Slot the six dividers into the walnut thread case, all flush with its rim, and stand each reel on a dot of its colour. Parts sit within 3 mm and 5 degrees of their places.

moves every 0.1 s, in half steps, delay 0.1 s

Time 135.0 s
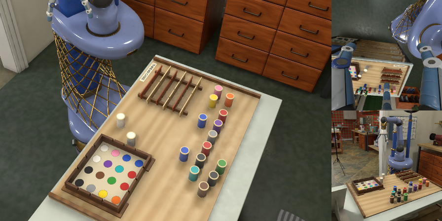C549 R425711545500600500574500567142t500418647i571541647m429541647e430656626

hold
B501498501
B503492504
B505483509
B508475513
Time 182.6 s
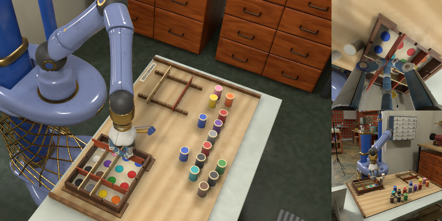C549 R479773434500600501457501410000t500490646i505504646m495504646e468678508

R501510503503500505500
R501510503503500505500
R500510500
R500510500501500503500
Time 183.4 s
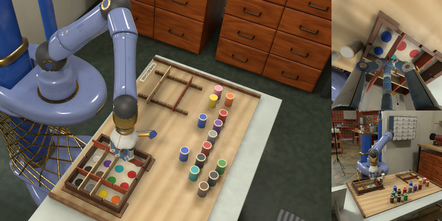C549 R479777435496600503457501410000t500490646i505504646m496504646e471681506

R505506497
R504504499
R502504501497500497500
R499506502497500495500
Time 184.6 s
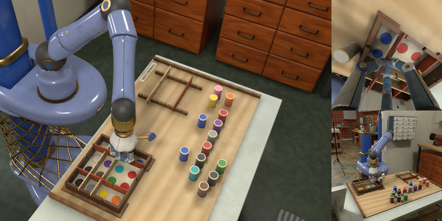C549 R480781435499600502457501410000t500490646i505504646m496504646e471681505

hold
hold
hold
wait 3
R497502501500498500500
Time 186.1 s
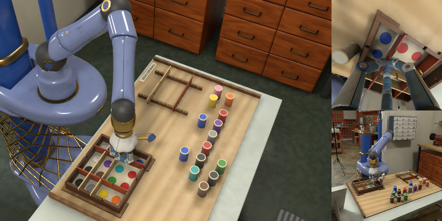C549 R479782435499600501456501410000t500490646i505504646m496504646e471681505

R501506498
R500508500
R500512500
R500514500
R500500500
hold
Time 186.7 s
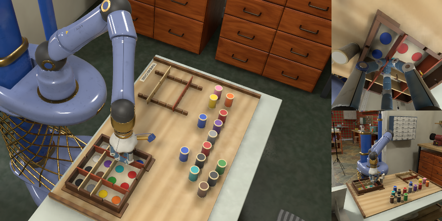C549 R479782435500600501457501410000t500490646i505504645m496504646e471681505

hold
hold
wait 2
R501486498
R501470498500498500500
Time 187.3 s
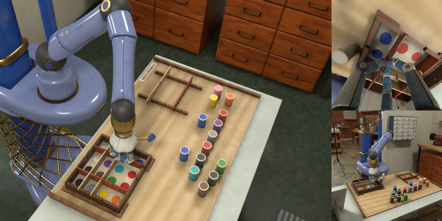C549 R479782435499600501457501410000t500490646i505504645m496504646e471681505

R501464498498498499500
R501468498
R501478498
R501488498
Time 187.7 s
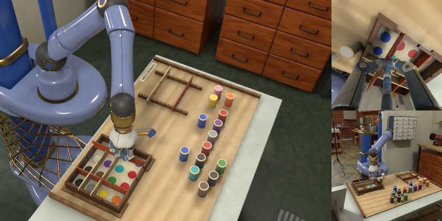C549 R480775434500600500457500409000t500490646i505504645m496504646e468678507

hold
R500498500
hold
hold
R498500499502502501500
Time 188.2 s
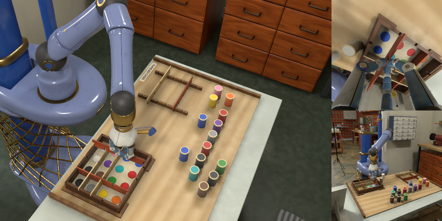C549 R480774434500600501457500410000t500490646i505504645m496504646e468678507

R497504501503502503500
R499508502504502506500
R499508502503502505500
R500510500
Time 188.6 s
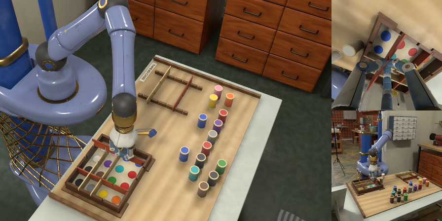C549 R479775434497600503456501410000t500490646i505504645m496504646e469679506

R500510500
R500510500501500503500
R500510500
R503510499
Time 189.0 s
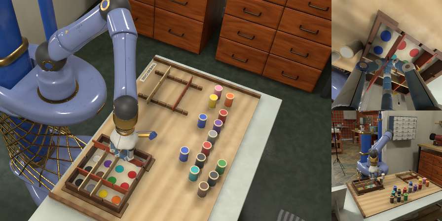C549 R479777434495600504456501410000t500490646i505504645m496504646e470680505

R505506497
R505504497
R500506500499500497500
R498508499497500495500
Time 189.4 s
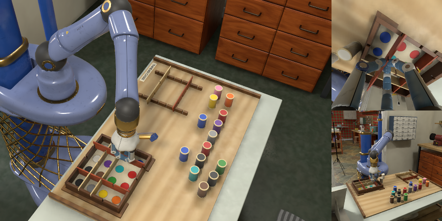C549 R480779434496600503456501410000t500490646i505504645m496504646e471681505

R498508499497500495500
R498510499
R500512500
R502512501
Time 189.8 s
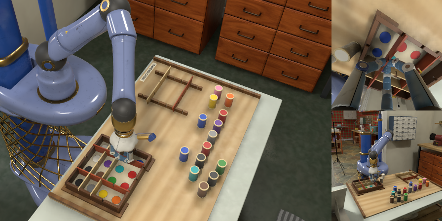C549 R479781434498600502456501410000t500490646i505504645m495504646e471681505

R502514501
R501514498500500500500
R500510500
R500508500
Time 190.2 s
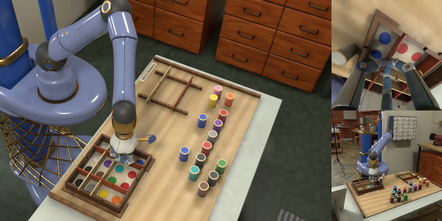C549 R480783434498600502456501410000t500490646i505504645m496504646e471681504

hold
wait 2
R498498499t500514492i484490488m517489487
Rt500501500i499500500m501500500
R498498499t500499500i501500500m499500500
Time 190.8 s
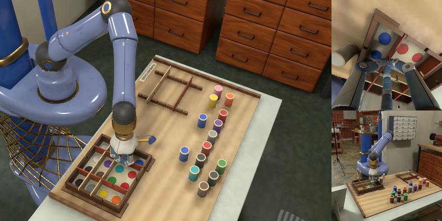C549 R479784434498600502456501410000t500490646i505504646m496504646e471682504

R499498497t500499500i501500500m499500500
R499498497t500499499i501500499m499500499
R498494499t500499499i501501499m498501499e503502503
R500474500t500493499i507504500m492504500e497494509
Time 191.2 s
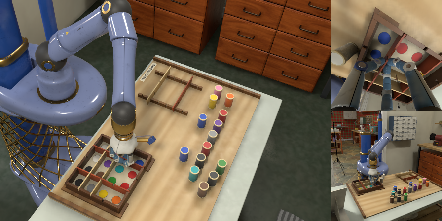C549 R479783434498600502456501410005t500486647i508505646m493505647e471682504

R502454507500498500500t500497499i503502500m495502500e484482518
R509438530500492500500t500494500i507504501m492504501e471468537
R519432559500484500500i506503500m494503500e460460558
R528452589500472500500t500498500i505503500e453460571
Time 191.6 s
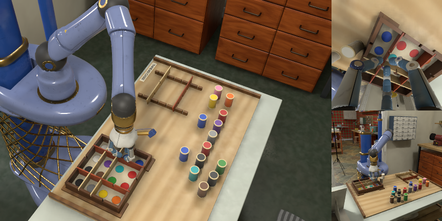C549 R480774436499600502458501409016t500481646i513508646m487508646e468678508

R533478610500460500500m497501500e450464574
R538492620502448501500e448468569
R540498627502440501500e443472559
R540502627500434500500e444476549
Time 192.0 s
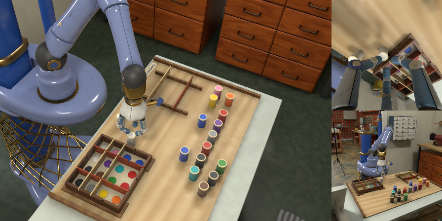C549 R487768459499600501486501401025t500479646i517511646m482510646e457669525

R541502625500430500500e449480540
R542500623502428501500e455486529
R540500621503430499500e463490522
R537500624503432499500
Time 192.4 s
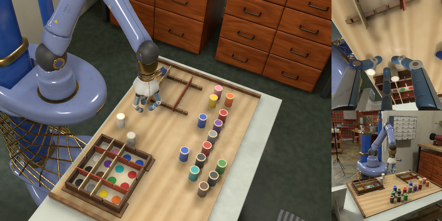C549 R498768489499600499544500410025t500479646i518511646m482510646e443664536

R535498625503434499500
R535498625503440499500
R535502623503446499500
R536518615502458501500e512522540
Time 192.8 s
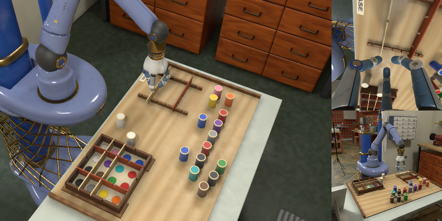C549 R506768517500600499581500441025t500479646i518511646m482510646e439664541

R533534599502470501500e523530545
R520538561503484499500e521524532
R508534526
R503524505
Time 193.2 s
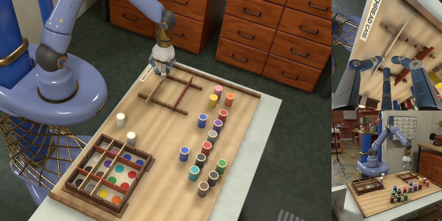C549 R512773534499600499590500457025t500479646i518511646m482510646e443669548

R501512498
R501504498
R501502498
hold
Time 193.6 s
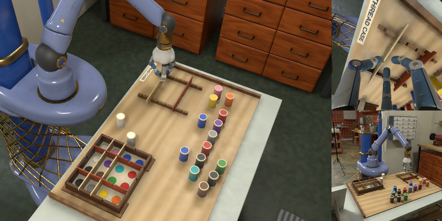C549 R512777534500600500590500457025t500479646i518511646m482510646e445670549

hold
hold
R499510497
R497520497
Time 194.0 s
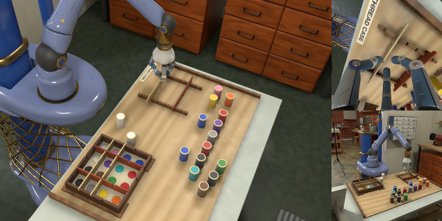C549 R512777534500600500590500457025t500479646i518511646m482510646e445670549

R499524497
R498522499
R498520499
R501514498
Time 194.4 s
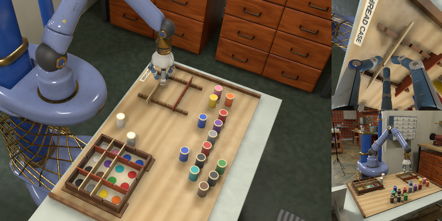C549 R511783534500600500590500457025t500479646i518511646m482510646e447672549

R500508500
hold
hold
Rt500502500i499499500m502499500
Rt500504500i497498500m504498500
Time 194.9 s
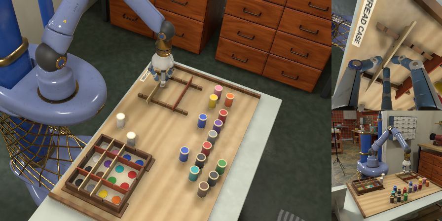C549 R512784534500600500590500457025t500479646i518511646m482510646e448673550

Rt500504500
Rt500504500i497498500m504498500
Rt500504500i497498500m504498500
Rt500504500i497498500m504498500
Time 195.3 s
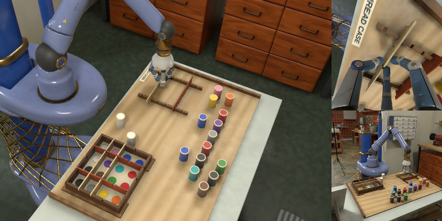C549 R512784534500600500590500457017t500484646i515509646m486508646e448673550

Rt500504500i496498500m504498500
Rt500504500i496498500m504497500
Rt500504500i496498500m504497500
Rt500499500i496497500m500499500
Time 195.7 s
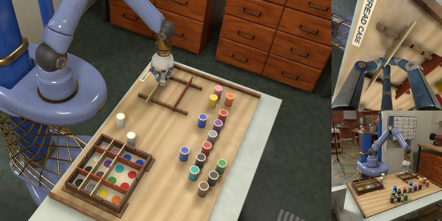C549 R512784534500600500590500457008t500488647i511507646m490506647e448673550

Ri496497500
Ri495497500m499500499
Rt500501499i497498499m502499499
Rt500511495i488492491m514492492
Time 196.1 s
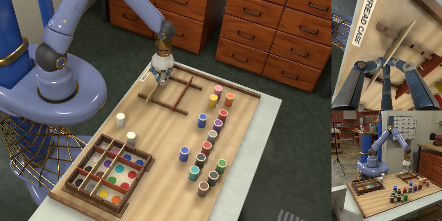C549 R512784534500600500590500457006t500487647i507505647m490506647e448673550

Rt500521488i477486480m525486481
R500498500t500527483i471482472m531482473
R500486500
R500468500m529483474
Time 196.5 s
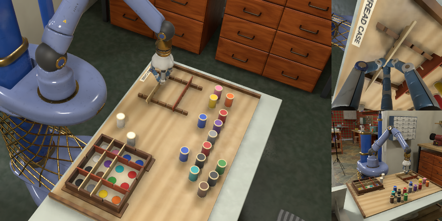C549 R512784534500600500590500457000t500490646i504504645m494504645e448673550

R500444500
R500426494t500524484
R493422464e468472470
R483434429
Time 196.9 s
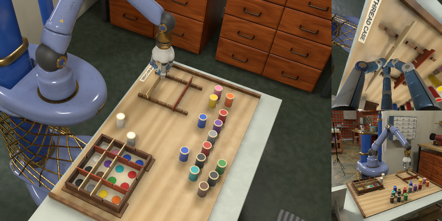C549 R511771533500600500590500457000t500490646i504504645m494504645e440666544

R473458403
R467484388
R467496384
R465498381499500502500e502490461
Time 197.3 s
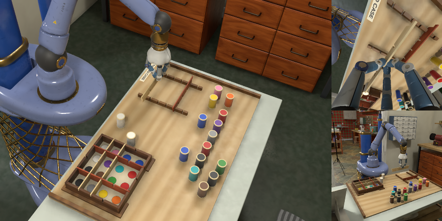C549 R506763514500600501590500457000t500490646i504504645m494504645e437662535

R465498381e509496467
R465498381
R466496379
R466496379
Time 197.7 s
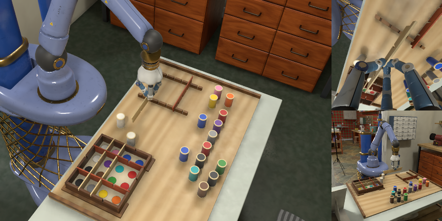C549 R497762485500600501590501457000t500490646i504504645m494504645e439660524

R467500382
R466502379e543514466
R466502379e546518462
R465502381
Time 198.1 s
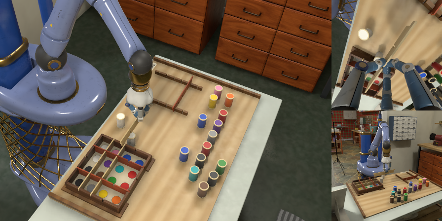C549 R491762462500600501590501457000t500490646i504504645m494504645e445662518

R467502382
R470506385
R474524394
R477540408e543540438
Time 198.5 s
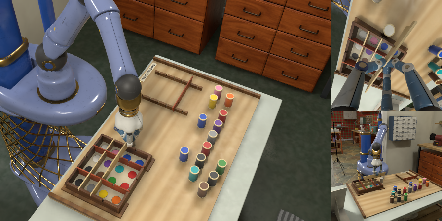C549 R483763437500600501590501457000t500490646i504504645m494504645e454667505

R487542443
R497534478
R499522496
R501512498
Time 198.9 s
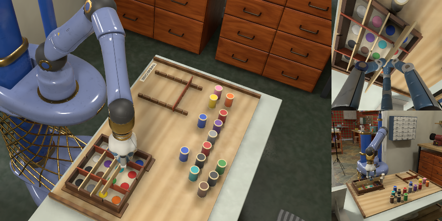C549 R480771423499600501590501457000t500490646i504504645m494504645e461674494

R500506500
hold
hold
hold
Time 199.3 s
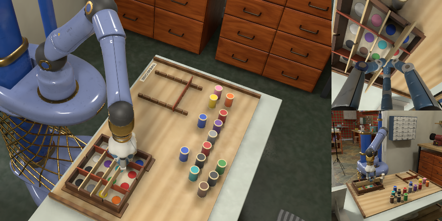C549 R480773423500600501590501457000t500490646i504504645m494504645e461674494

R500502500497500501500
R500508500497500503500
R502510501497498503500
R503510499497498503500
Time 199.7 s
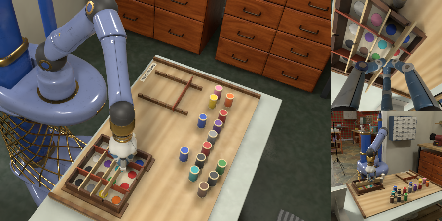C549 R480774423498600499590501457000t500490646i504504645m494504645e462675495

R500510500497500503500
R500510500
R500510500497500501500
R500510500
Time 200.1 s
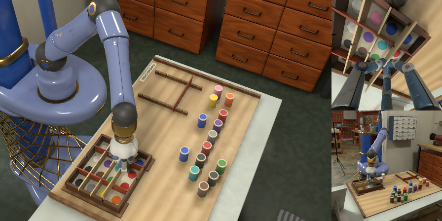C549 R480777423497600497591502458000t500490646i504504645m494504645e463676495

R499510502
R499508502
R501506503498500499500
R501504504
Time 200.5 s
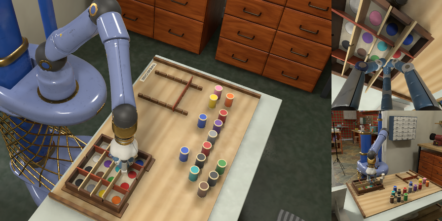C549 R480779423496600496591502458000t500490646i504504645m494504645e464676495

R499504504502500501500
R498506499504500499500
R498510499
R498512499503500499500
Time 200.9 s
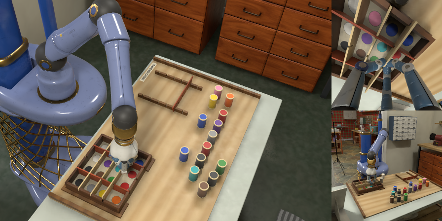C549 R480780423497600497591502458000t500490645i504504645m494504645e464677494

R500512500503500499500
R498510499
R498510499
R499512502
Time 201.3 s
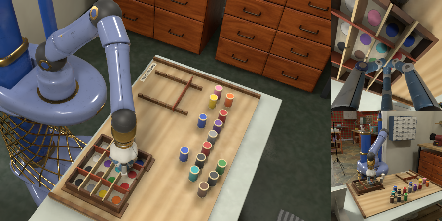C549 R480782423497600499591502458000t500490645i504504645m494504645e465678493

R499512502
R499508502
R500504500
hold
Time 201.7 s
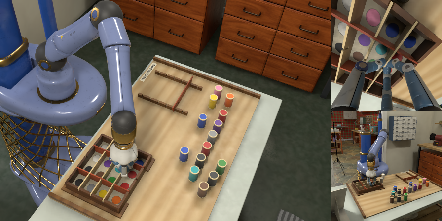C549 R480784423497600499591502458000t500490645i504504645m494504645e465678492

hold
Rt500517490i479487483m521487484
R500502500t500505497i493496496m507496496
Rt500499500i501500500m499500500
R503500499t500499500i501500500m499500500
Rt500499500i501500500m499500500
R503498499t500498499i501501499m499501499
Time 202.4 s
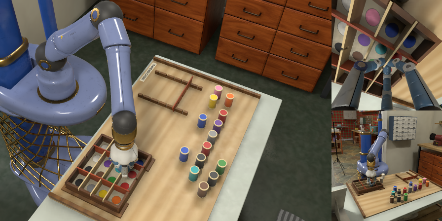C549 R480784423497600499591502458004t500487646i506505646m492505646e465679492

R501490498t500494500i507503500m495503500
R500482500t500493500i508504500m494503500
R500472500t500495501i507503501m494503501
R503462503i505502501m495502501
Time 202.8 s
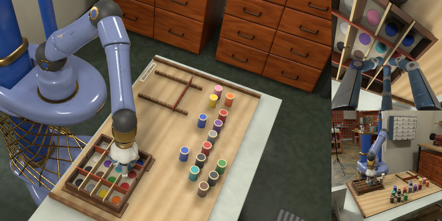C549 R480781423497600499591502458016t500481646i512508646m488508645e465678493

R511446523t500499501i505502501m495502501e486480531
R524436548t500499500e479472550
R540450576e478472560
R553474595502500501500e483478564
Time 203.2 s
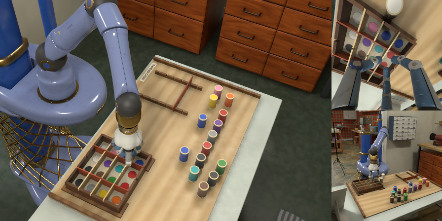C549 R484770430498600498591501458025t500479647i518511647m482510647e461673499

R560492606e490486564
R562498607503500499500e491492560
R561498609e491494558
R559496610
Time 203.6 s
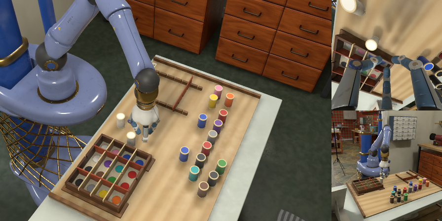C549 R499767456498600499591501458026t500479646i518511647m482510647e457669517

R559498610
R557500607
R557502607503502499500e501510549
R561502610e505514550
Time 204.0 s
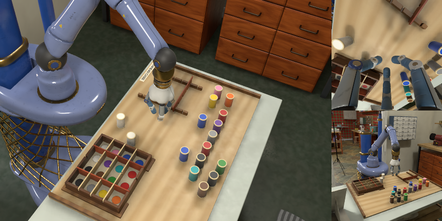C549 R511767477498600499591501458026t500479646i518511647m482510647e456669525

R561502609e508518547
R562500607e511522544
R562500611e513526544
R561504609501500496500e516530541
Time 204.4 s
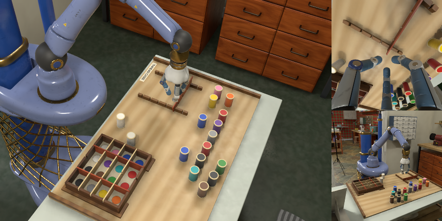C549 R525767501498600499590501457026t500479646i518511647m482510647e458673536

R554520598e519534538
R544534584e523536533
R527536551e520528521
R511532518
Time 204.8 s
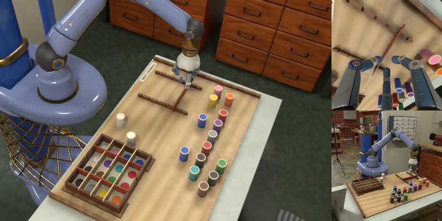C549 R536773522499600499590501457026t500479646i518511647m482510647e463681545

R502520501503500499500
R499512497
R499506497
hold
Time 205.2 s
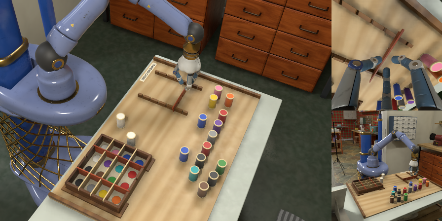C549 R536777523499600500590501457026t500479646i518511647m482510647e465683546

hold
R498510499
R498520499
R498524499
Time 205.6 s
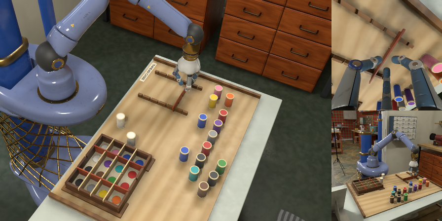C549 R536778523499600500590501457026t500479646i518511647m482510647e465684546

R500524500
R500522500
R501518498
hold
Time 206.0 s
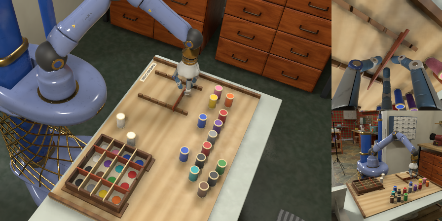C549 R536784523499600500590501457026t500479646i518511647m482510647e466685546

R501502498
Rt500502500i497498500m503499500
Rt500504500i495497500m505497500
hold
